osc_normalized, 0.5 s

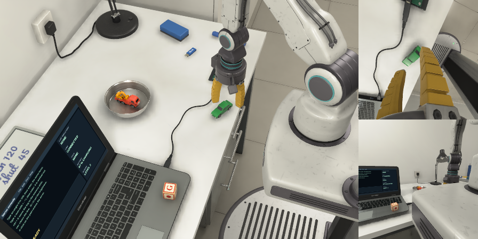R 328 -141 71, 0 0 -100, -83 -56 0, 63. Camera 134 768 1072, 24 -60 -77, -94 -34 -3

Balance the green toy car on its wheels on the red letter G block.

[-0.004, -0.041, -0.006, 0.000, 0.000, -0.009, -0.23]
